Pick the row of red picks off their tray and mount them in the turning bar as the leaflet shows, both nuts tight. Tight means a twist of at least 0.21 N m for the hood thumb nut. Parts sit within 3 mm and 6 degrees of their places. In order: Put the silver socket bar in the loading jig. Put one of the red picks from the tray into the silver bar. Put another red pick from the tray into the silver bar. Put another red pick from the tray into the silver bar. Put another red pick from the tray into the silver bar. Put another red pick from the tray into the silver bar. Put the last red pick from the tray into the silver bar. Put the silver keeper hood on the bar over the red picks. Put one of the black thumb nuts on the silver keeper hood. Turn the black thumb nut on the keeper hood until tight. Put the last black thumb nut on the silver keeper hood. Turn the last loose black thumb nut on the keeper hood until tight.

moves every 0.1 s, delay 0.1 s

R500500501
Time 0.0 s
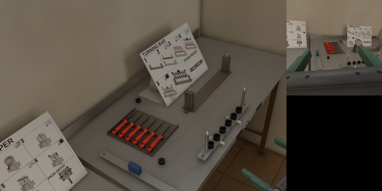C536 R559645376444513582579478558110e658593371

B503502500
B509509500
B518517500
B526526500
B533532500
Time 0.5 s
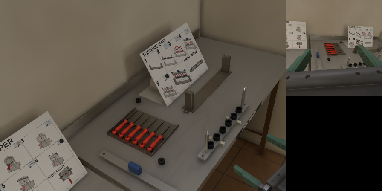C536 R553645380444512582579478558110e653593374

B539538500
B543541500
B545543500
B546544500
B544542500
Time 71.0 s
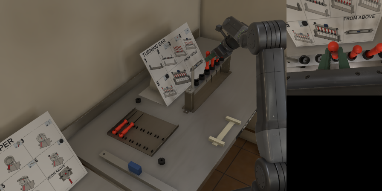C536 R562694576445572542561500579016e587612465

R500515499
R500516498
R499510499
hold
hold
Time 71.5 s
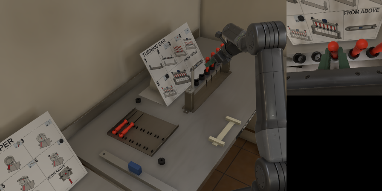C536 R562700576445571543561500579016e587614468

R500501499499500499515
R500501499499499499509
hold
R500501498500500500500
hold
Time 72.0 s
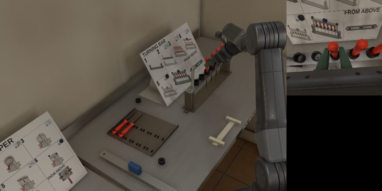C536 R562701576445572542561500579025e587614468

hold
R501496498
R508486492500500499500
R516476483500499498500
R518471470501496494500
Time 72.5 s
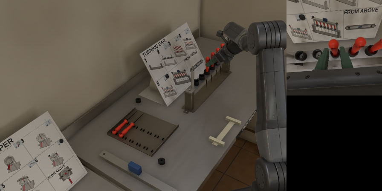C536 R565697573445572542561499579025e587613466

R517472461501493490500
R514473456501491488500
R510475455501490487500
R499479455501490486500
R486483457502490485500
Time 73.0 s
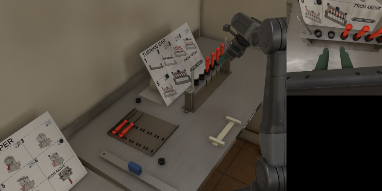C536 R573682552455581537547486587025e589601445

R475488459502489484500
R468491460501489485500
R464494463501490486500
R461496466502490486500
R459498468501490486500
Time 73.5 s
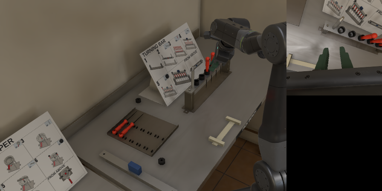C536 R557677530472590534523472593025e584595424

R458498469501491487500
R458499471501491488500
R458500472501491488500
R457501473502491488500
R457501473502491488500
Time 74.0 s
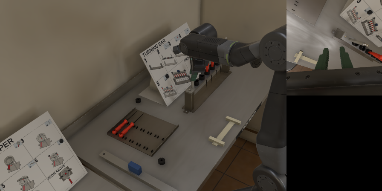C536 R534677513490594533499466594025e581594416

R457503474501491488500
R456506476501490488500
R456510478501490487500
R457513480501490487500
R457518483502490486500
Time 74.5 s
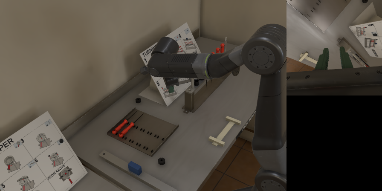C536 R509680500507593536473467590025e570595418

R457521486502490486500
R458524489501490486500
R459526492501489486500
R461530496502489486500
R463533498502490487500
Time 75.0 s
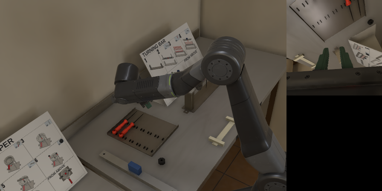C536 R485693493525587543447475581025e545604423

R466535501502490487500
R468537504502490487500
R469539506502491488500
R471539507501491488500
R472540508501491488500
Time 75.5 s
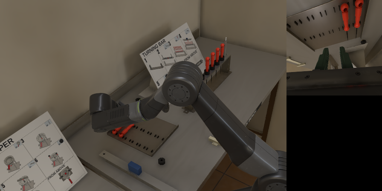C536 R466714495537577552429488569025e518623427

R473539509502491489500
R478532507502493491500
R485523505501495494500
R493511503501497497500
hold
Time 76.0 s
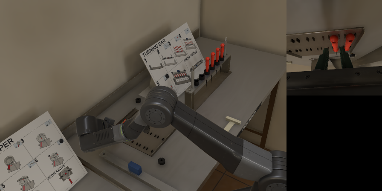C536 R454732498543569559419500559025e501645430

hold
R501499499
hold
hold
R502498500
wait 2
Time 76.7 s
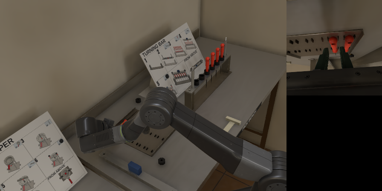C536 R454732498543568559419500559025e501646430

hold
R505505505
R509511510
R510511510
R508508508
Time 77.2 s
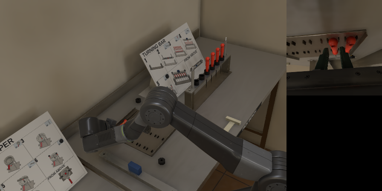C536 R456735502543568559419500559025e501647432

R507508507
R506507506
R504504503
hold
hold
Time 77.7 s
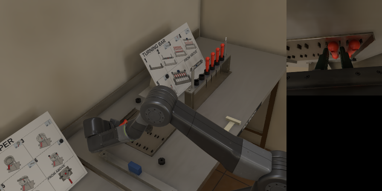C536 R459739505543568559419500559025e501648434

R501499499500500500486
hold
hold
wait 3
R501497500
R501489500500500500490
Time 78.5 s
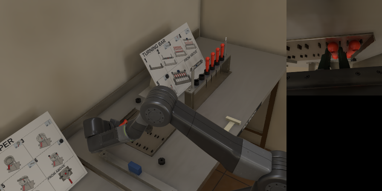C536 R459739505543568559419500559016e501648434

R502480500
R506477502499502502500
R511477504498504504500
R513481505497505504500
R512485504497505503500
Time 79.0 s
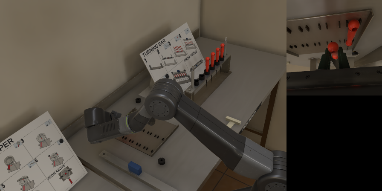C536 R461729506543571556421498562015e505642435

R508491502498504502500
hold
hold
hold
R512487503498504504500
R525474507495509508500
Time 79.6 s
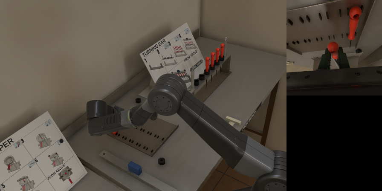C536 R464726507543574552424498565015e508639436

R531467509493512510500
R532467509493513511500
R532466508493513511500
R532465508493513511500
R533466510494512511500
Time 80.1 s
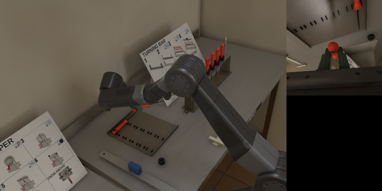C536 R479710512538586533441495580015e524624440

R534466511495512512500
R534467512495513512500
R534469512495513512500
R535472513496512513500
R535472512497512513500
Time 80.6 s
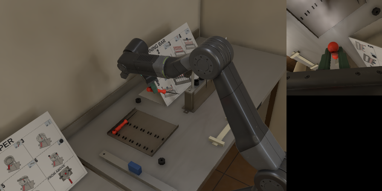C536 R497692519522596516463493593015e542612442

R534473512497513513500
R534475512498513513500
R534477512499512513500
R534477512499512513500
R533479514500512514500
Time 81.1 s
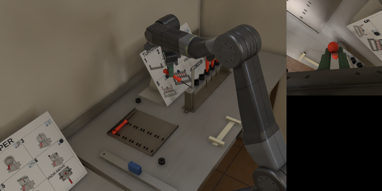C536 R516678527500600508489492599015e560604441

R532482515500512514500
R530485515501512513500
R529487516502512513500
R528490518502512513500
R526492519502512513500
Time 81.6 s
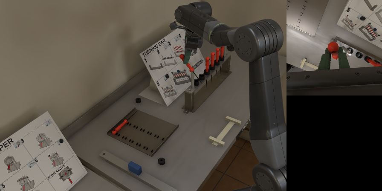C536 R533669536476596511514492599015e572601440

R524494521503512513500
R522497523504513513500
R520500525504513513500
R518502526504512513500
R517503527504512513500
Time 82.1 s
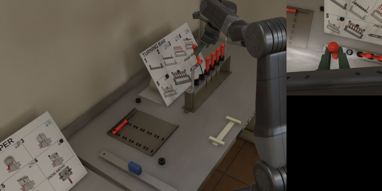C536 R545667549457587524539494592015e580601443

R516504527504513513500
R515504526504512512500
R514503523504511510500
R508502513
R502500503501502501500
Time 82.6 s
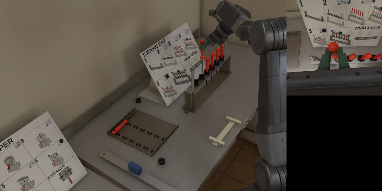C536 R554670564445573541560500580015e584603449

hold
hold
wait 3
R499499498
hold
hold
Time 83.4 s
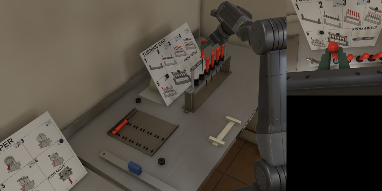C536 R554670565445572542561500579015e584603449

R500500499
R500500499500500501500
R500502499
R500508498
R500512498
